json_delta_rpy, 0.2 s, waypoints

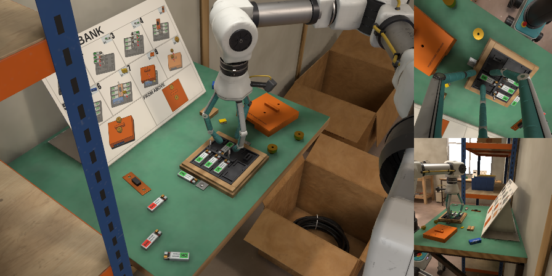R 461 -259 886, 0 0 -100, 12 99 0, 39, tips 0 -26 199, 22 13 200, -22 13 200. Camera 94 429 1582, 40 -63 -66, -85 -53 -1

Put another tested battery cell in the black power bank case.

{"arm": {"position": {"x": -0.4, "y": -0.8, "z": 16.7}, "thumb": {"thumb_x": 0.0, "thumb_y": -0.2, "thumb_z": 0.0}, "index": {"index_x": 0.4, "index_y": 0.1, "index_z": -0.1}, "middle": {"middle_x": -0.4, "middle_y": 0.0, "middle_z": -0.1}}}
